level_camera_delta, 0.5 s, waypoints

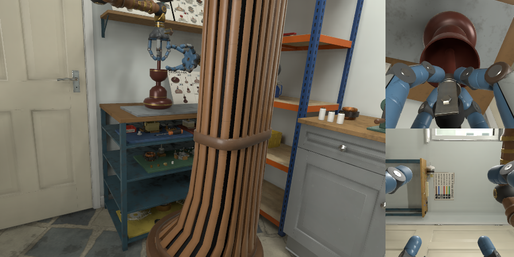R -104 -65 1396, -69 0 -73, -51 -71 48, 140, tips 0 -80 179, 80 0 179, 0 80 179, -80 0 179. L -218 -65 1559, 0 100 0, 5 0 -100, 25, tips 0 22 178, 23 0 179, 0 -23 179, -22 0 178. Base. Camera 1123, 1 24 97, 100 -6 0

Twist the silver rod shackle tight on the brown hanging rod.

R500500500500500500501t500500500i500500500m500500500r500500500 L500499500500606500485t500483491i475500486m501525486r522500487 B500500500
